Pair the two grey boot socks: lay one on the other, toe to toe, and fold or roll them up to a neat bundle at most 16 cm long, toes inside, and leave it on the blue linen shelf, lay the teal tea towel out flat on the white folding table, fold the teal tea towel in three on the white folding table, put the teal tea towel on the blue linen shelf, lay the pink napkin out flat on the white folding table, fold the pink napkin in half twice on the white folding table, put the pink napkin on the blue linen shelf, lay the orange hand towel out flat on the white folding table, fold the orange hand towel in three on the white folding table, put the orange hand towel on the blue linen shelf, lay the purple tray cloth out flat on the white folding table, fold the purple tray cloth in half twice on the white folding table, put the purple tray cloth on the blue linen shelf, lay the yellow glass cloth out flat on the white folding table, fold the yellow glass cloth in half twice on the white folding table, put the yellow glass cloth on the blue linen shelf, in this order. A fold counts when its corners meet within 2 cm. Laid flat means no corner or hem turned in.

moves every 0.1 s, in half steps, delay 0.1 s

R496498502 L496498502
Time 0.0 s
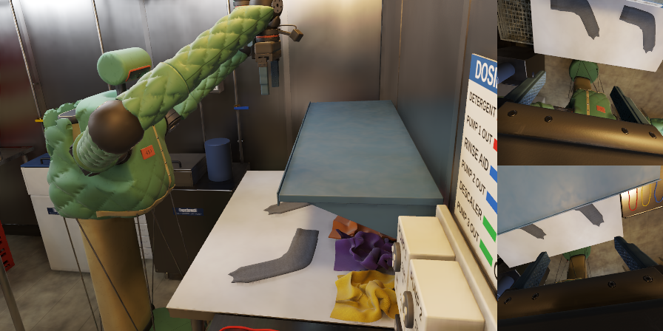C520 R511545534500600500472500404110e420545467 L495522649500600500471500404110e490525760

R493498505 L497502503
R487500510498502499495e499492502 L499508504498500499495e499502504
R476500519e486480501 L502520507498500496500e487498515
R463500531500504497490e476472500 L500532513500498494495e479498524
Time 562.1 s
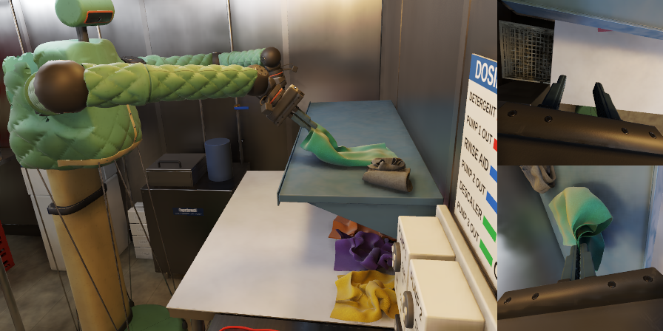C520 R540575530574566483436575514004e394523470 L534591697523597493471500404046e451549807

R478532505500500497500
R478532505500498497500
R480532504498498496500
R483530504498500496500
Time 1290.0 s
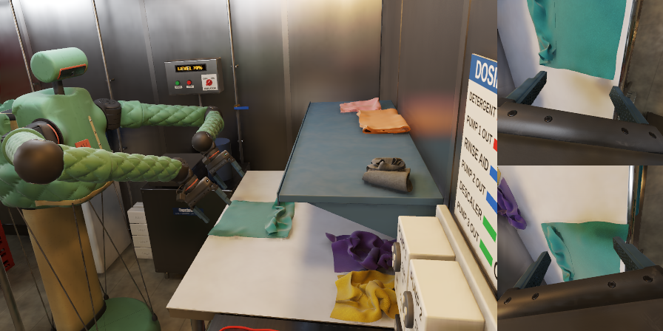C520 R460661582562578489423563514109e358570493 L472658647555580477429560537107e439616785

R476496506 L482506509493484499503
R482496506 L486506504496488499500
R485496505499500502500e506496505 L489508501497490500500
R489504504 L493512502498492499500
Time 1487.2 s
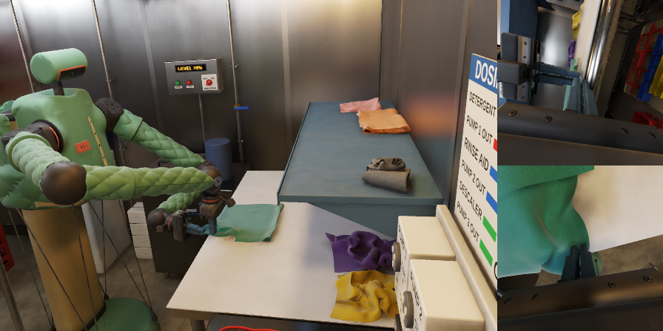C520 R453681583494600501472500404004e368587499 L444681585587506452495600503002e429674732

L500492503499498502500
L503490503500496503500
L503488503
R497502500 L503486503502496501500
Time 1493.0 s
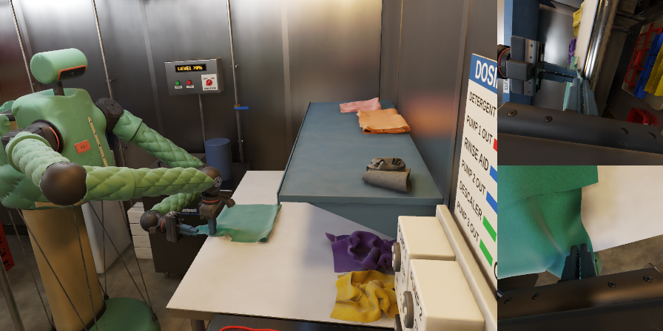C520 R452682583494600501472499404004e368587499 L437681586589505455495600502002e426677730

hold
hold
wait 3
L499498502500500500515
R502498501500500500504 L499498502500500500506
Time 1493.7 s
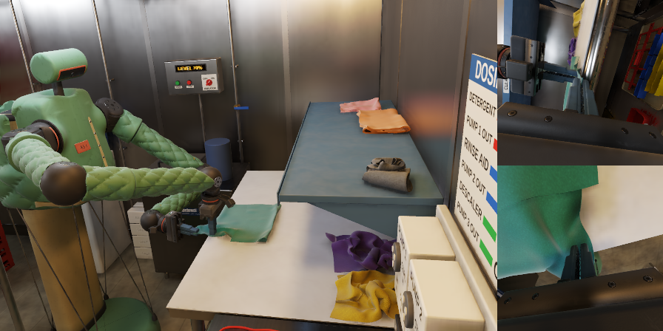C520 R452682583494600501472500404004e368587499 L437681586589505455495600502002e426677730

R502494501498500499508 L497498503500500500518
R500486503 L497498503
R497476503500500497514 L497498503500500500524
R498472506
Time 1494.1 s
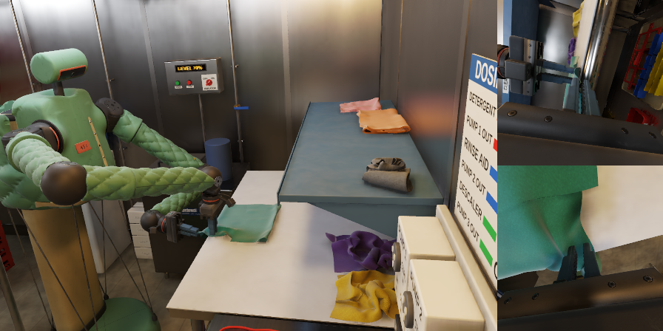C520 R453681583495600501472499404012e368587499 L437682586589506455495600502012e426677730

R499474507500500497512 L496500505500500500505
R505474510 L492502506500498500500
R514472512498500499517 L488502508500498500504
R521470518500500497500 L482502511500498500500
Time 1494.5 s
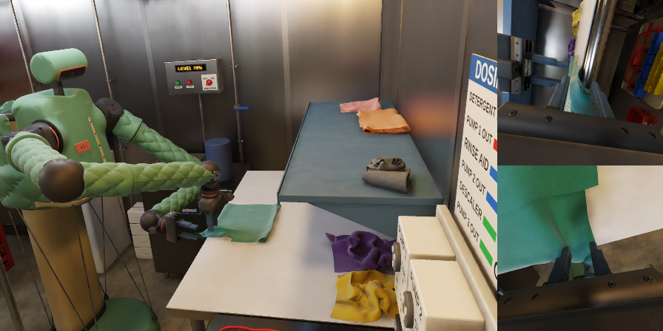C520 R453676584497600501472500404032e368585498 L437682586589506455495600502035e426678731

R528470526498500496518 L477502515502496501503
R534472531 L473502514500494503500
R537472537500500497513 L471500512500494503503
R535478535500500497500e540496537 L474500512502494501500e492510491
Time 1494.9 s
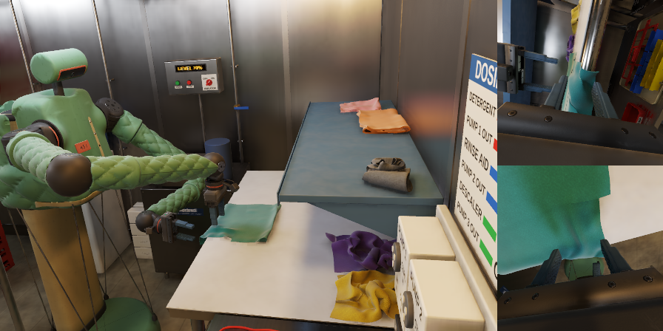C520 R459670588499600500472500404067e373582502 L432683588590507458493600503042e423681730

R534484534498500499510 L474500509502492501505
R534488534 L476496506502490504500
R537492534500500500510 L480494502500488506505
R537492540 L481490497500486506500
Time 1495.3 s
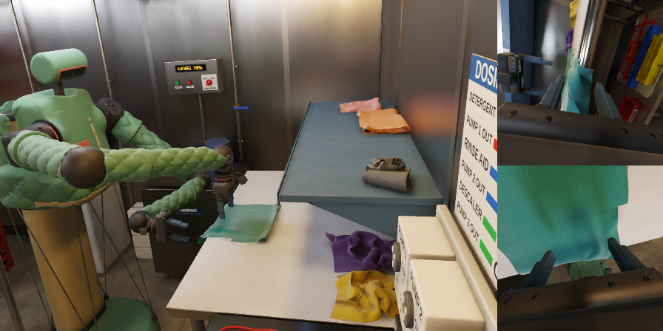C520 R467667595499600500471499404090e380580509 L427683590592510463491600504050e421684727

R539492544498500499507 L480488496502482507504
R537490542 L483486496502482507500
R533492536501500498503 L485486495502484507500e468526460
R526494528 L488488495502486504500e465532470
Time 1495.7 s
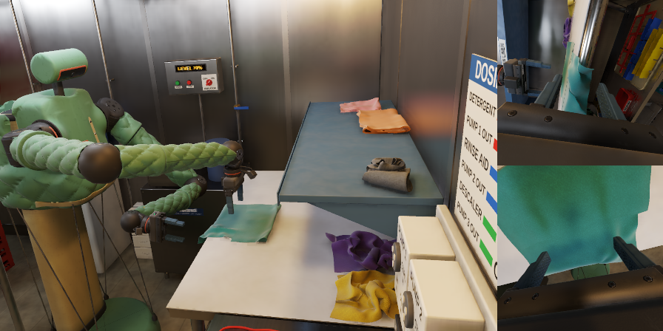C520 R476665604499600499472499404107e388581517 L423681589595515474486599503059e416688719

R517498520 L491490498500490503500e469528481
R508498512
L497496503500500500504
hold
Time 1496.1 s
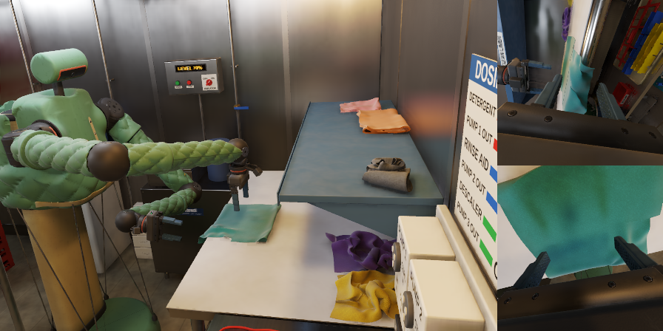C520 R480665608500600500472500404110e391582522 L422680588597518481483598503059e410694714

R497498503 L499498502500500500500
L499498502500500500497
hold
hold
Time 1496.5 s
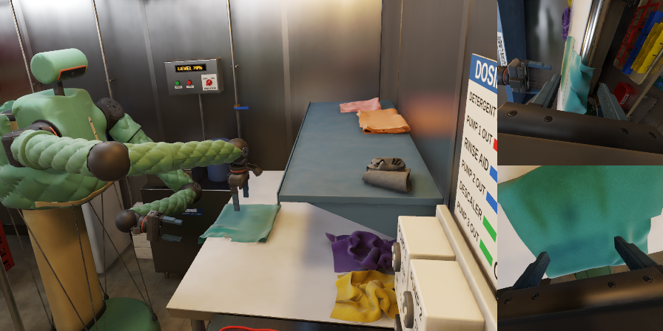C520 R480665608500600500472500404110e391582522 L422680588597518481483598503063e410694714

hold
R499500502 L499496510e490510512
R500504500 L502494523500500503504e482516524
R501510498499498502500 L506494536500502506500
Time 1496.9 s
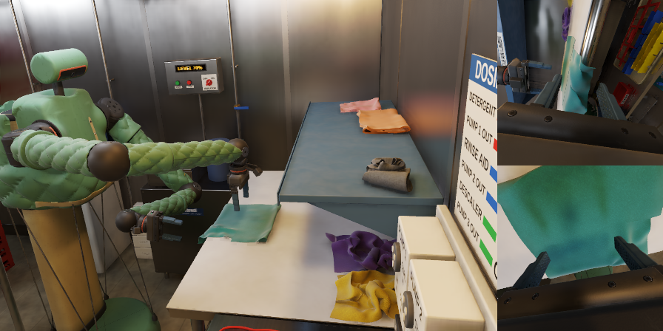C520 R480666608500600500472500404110e391582522 L422680589597518481483598503060e409695715

R504516498499496502500 L509496547501502508505
R505520497 L512496560502502510500
R504522495498496499500 L514492567502502513504
R502524494e506518508 L513492571502504513500e509486576
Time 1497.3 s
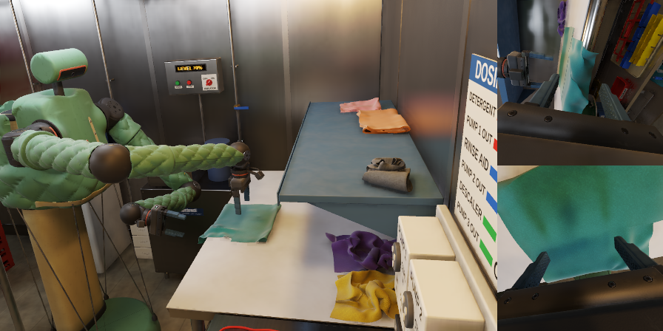C520 R481669607499600500473499404110e392584522 L424679598595524480477597505068e408696725

R505526494500496500500 L515492575502504513504
R507524495500496500500 L516492574502504513500
R505524494500496500500 L516494571502502513503e505480578
R502518494 L513492561502502510500
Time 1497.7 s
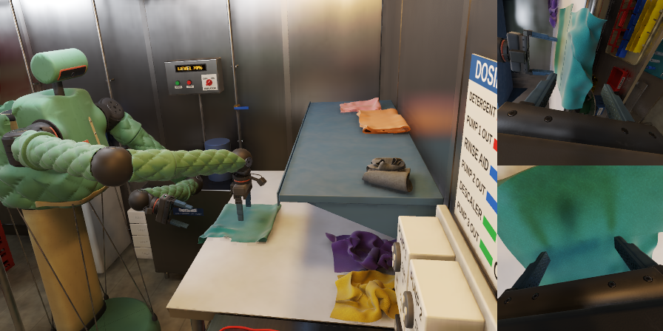C520 R483675605499600499476499403110e392587523 L427678614591534477467594507076e409693743

R501516493500498500500 L511492554503502508500
R501512496 L506494539503502505500
R500506497500498497500 L504496527500500503500
hold
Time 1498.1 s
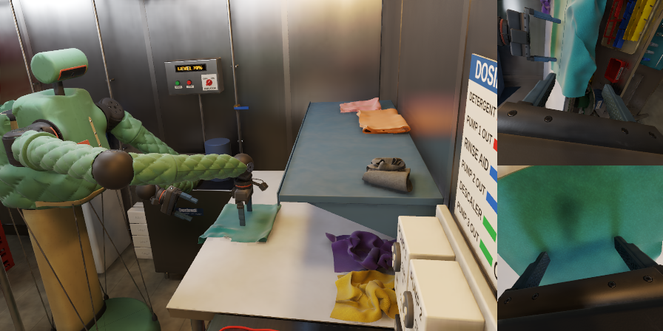C520 R484679604499600499478499403110e393589523 L430677625589540477461592510079e409689755

R497498497500500500500 L499498504
hold
hold
hold
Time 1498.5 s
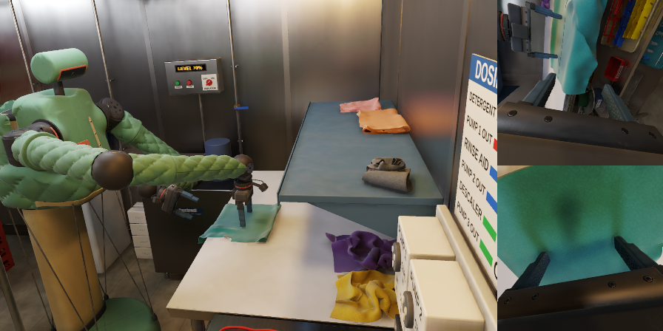C520 R484680604500600499478499402110e392589523 L430677627588540477461592509079e409689757

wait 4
R498498499
R498502499
R497504500
R497504500
R497502500
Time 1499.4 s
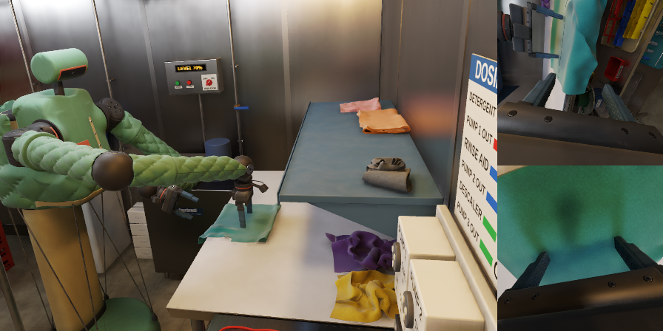C520 R484681604500600499478499402110e392590523 L430677627589540477461592509079e409689757

R497502500
R498502499
R501504498
R504504498
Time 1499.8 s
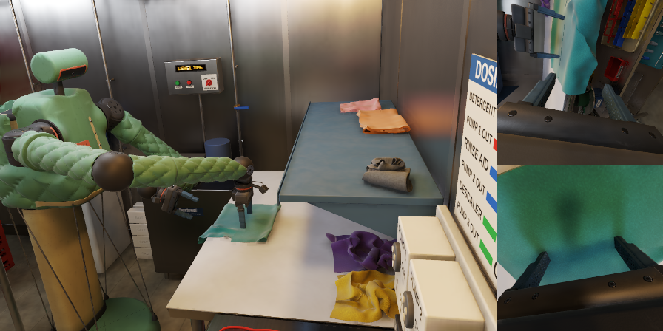C520 R484682603500600500478500402110e392590523 L430677627589540477461592509079e409689757

R510504498
R514504496
R518504494
R520502496
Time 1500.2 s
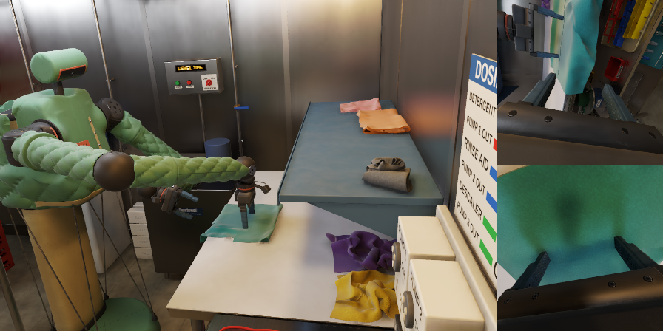C520 R486682603500600500478500402110e393591524 L430677627589540477461592509079e409689757

R520502496498502499500
R520502496
R520502496
R518502494
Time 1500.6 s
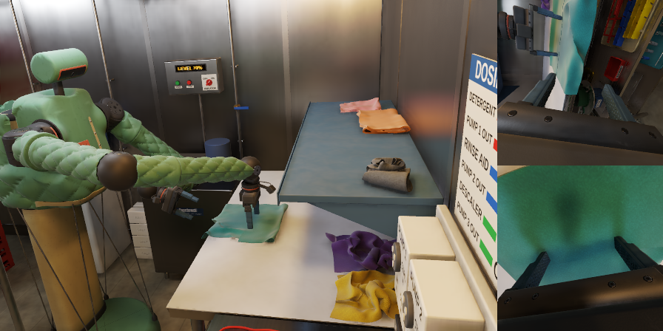C520 R491682602500600500478500403110e395592526 L430677627589540477461592509079e409689757

R515502495500502500500
R510502498
R507502498
R503502500
